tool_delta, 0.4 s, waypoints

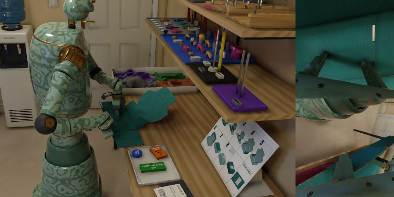R -189 908 1437, -4 75 66, -47 -60 65, 0. L -137 933 1684, 10 100 -1, 10 0 99, 80. Base. Camera 1689, 2 43 90, 100 -4 0

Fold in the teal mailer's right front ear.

R479484505494510522500 L503499505500501500501 B500500500
